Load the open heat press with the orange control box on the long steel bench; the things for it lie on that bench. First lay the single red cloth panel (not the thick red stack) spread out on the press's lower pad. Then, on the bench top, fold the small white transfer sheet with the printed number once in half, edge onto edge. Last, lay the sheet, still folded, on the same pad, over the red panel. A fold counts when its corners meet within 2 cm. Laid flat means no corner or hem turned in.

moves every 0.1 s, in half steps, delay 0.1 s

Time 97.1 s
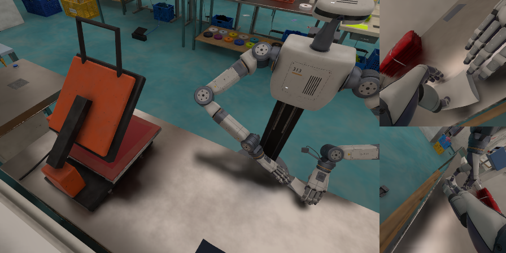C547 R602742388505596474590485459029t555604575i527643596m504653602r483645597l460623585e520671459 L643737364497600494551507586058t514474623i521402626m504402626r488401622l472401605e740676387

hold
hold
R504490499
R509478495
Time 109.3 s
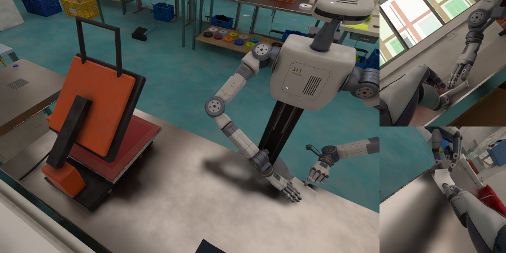C547 R611748369507597477589483459030t555604575i527644596m504653602r483645597l460623585e533675443 L646734374447564445545577546008t515470624i515437626m506456574r490460567l478461559e751675404

L499502498i501506500
L497502497t500495500i501506500
Rm501500500 L494504496t500495500i500506500
Ri501495506 L493504494t500496500i501506500
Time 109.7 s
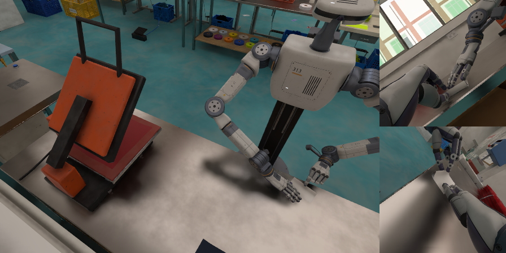C547 R611748369507597477589483458030t555604575i527644596m504653602r483645597l460623585e533675443 L646734373447564445545577546000t515465624i516443626m506456574r490460567l478461559e750676404

L495506493t500495500i501507499
L496504495t500494500i501507498
R498506501 L496504495t500493499
L497504497i501504499
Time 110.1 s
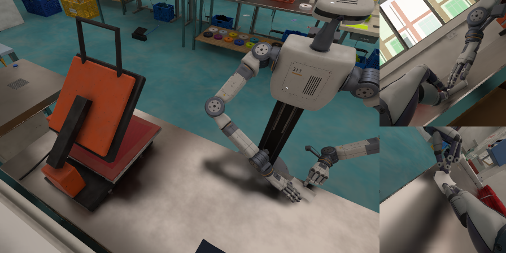C547 R611748369507597477589483458030t555604575i526644597m505653602r483645597l460623585e533675443 L645735373446564445545577546000t515462626i516447626m506456574r490460567l478461559e750676404

Lt500491497i501509497m500500499r500500498l501500499
Ri502494506m499500500 Lt501486495i502513495m500500497r500500497l501500497
Lt501486495i503515495r500500497
Lm500500497r500500497l501500497
